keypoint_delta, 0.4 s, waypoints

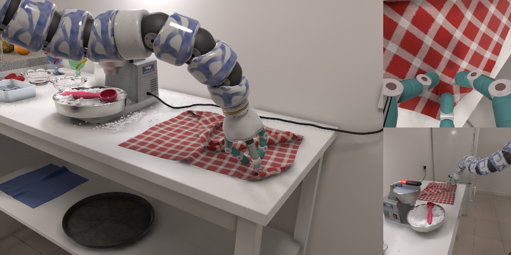R 161 374 765, 37 90 23, 88 -26 -41, 24, tips 0 -20 146, 17 10 146, -17 10 147. Camera 406, 1 36 93, 100 -3 0

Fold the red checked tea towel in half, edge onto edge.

R499514500504499498496502502t500499499i500500500m501500499
